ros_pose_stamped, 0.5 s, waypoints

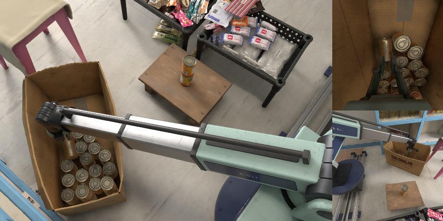R 816 249 146, 0 0 -100, -58 -81 0, 15. Base. Camera 236 375 1484, 24 -33 -92, -77 -63 3
pose: {position: {x: 0.8164, y: 0.2488, z: 0.1457}, orientation: {x: 0.952, y: -0.306, z: -0.001, w: 0.002}}
gripper: {position: 0.0155}
base: {forward: 0.0000, left: 0.0000, turn_left: 0.000}

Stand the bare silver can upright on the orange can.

pose: {position: {x: 0.8175, y: 0.2568, z: 0.0733}, orientation: {x: 0.955, y: -0.296, z: 0.003, w: 0.000}}
